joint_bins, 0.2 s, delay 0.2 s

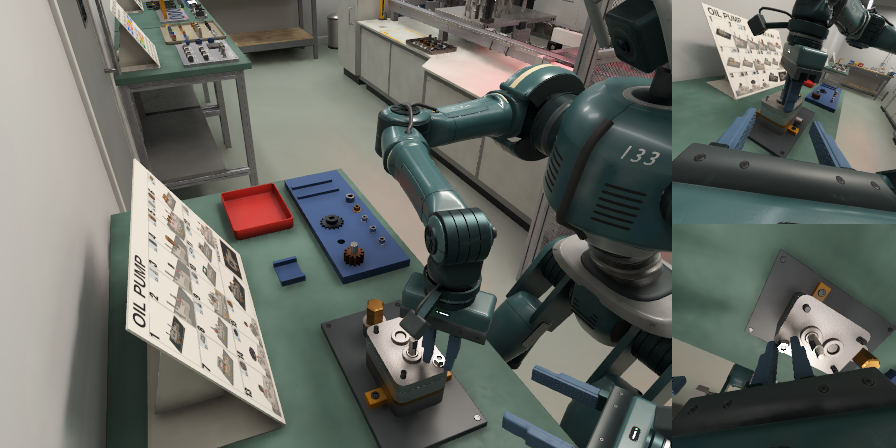R joints 94 -4 -90 74 -86 91 -144, 441 102 105, 0 1 -100, 66 -75 -1, 19. L joints 63 92 -88 123 8 32 -119, 395 220 138, 45 -88 -13, -89 -45 -1, 75. Torso joints 369. Base. Camera 725 446 631, -29 -76 -57, -93 37 -2

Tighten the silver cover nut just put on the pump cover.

128 128 128 128 128 128 127 11 128 128 128 128 128 128 128 174 128 128 128 128
